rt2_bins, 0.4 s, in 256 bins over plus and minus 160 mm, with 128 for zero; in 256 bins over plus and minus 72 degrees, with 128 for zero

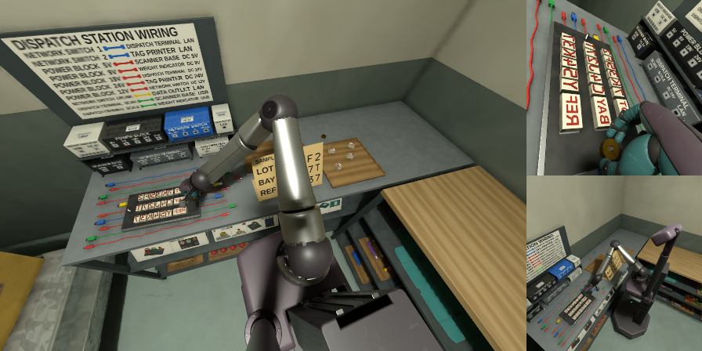R 473 316 43, 1 0 -100, 69 73 0, 29, tips 15 24 125, 23 68 125, 6 68 126, -10 40 66, -21 39 59. Base. Camera 10 132 772, 53 -18 -83, -32 -95 0

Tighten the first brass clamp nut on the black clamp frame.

0 128 129 127 128 128 128 231 129 135 126 128 124 127 128 123 126 128 128 126 128 129 127 128 128 128
